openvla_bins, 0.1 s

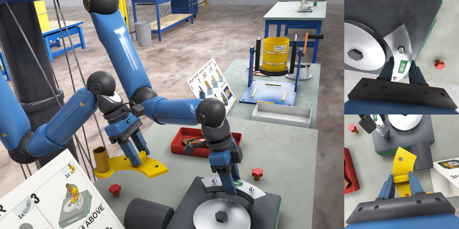R -90 117 843, 43 87 25, -42 44 -79, 38. L 168 194 830, 32 89 33, 41 -44 80, 40. Base. Camera 657, -7 -89 -46

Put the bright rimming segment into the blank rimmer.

128 128 128 128 128 128 0 128 132 130 128 128 128 4 128 128 128
